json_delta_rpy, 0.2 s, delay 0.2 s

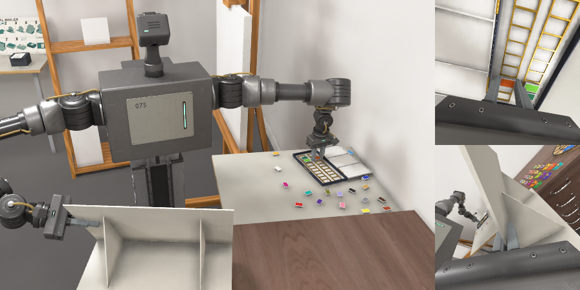R 419 -248 1064, 18 95 -27, 81 -30 -50, 3. L -15 717 822, -5 4 -100, 4 -100 -4, 29. Base. Camera 1305 -181 1798, -82 26 -51, 30 95 0

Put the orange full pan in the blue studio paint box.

{"right": {"grip": 0.00}, "left": {"position": {"x": 0.8, "y": 0.0, "z": -0.7}, "grip": 0.40}}
